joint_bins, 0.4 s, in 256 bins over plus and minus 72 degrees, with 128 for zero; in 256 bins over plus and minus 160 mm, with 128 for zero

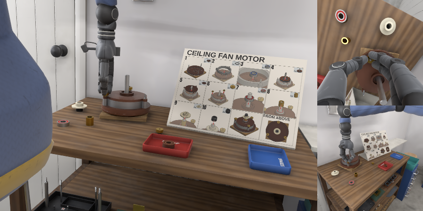R joints 99 14 -103 89 -78 9 143, 792 55 107, 0 1 -100, 93 37 0, 5, tips 0 -18 175, 15 5 175, -15 15 178. Torso joints 683. Base. Camera -189 -428 350, 93 26 -26, 29 -96 7

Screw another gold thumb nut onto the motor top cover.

128 128 128 128 128 128 128 0 128 128 128 128 126 127 128 128 128 128 128 128 128
